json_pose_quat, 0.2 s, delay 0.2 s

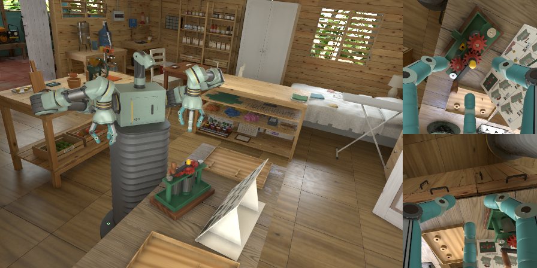R 408 -282 327, 1 0 -100, 7 100 0, 46, tips 0 -31 147, 27 15 147, -27 16 146. L 502 86 389, 0 0 -100, 2 100 0, 70, tips 0 43 147, 37 -22 147, -37 -22 147. Base. Camera 1514 -505 910, -76 49 -43, 50 86 10
{"right": {"position": [0.408, -0.282, 0.327], "rotation": [0.003, 0.033, 0.999, 0.001], "gripper": 0.046, "thumb": [0.000, -0.031, 0.147], "index": [0.027, 0.015, 0.147], "middle": [-0.027, 0.016, 0.146]}, "left": {"position": [0.502, 0.086, 0.389], "rotation": [0.001, -0.009, -1.000, 0.001], "gripper": 0.070, "thumb": [0.000, 0.043, 0.147], "index": [0.037, -0.022, 0.147], "middle": [-0.037, -0.022, 0.147]}, "base": [0.000, 0.000, 0.000]}

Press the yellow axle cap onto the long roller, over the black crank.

{"done": true}
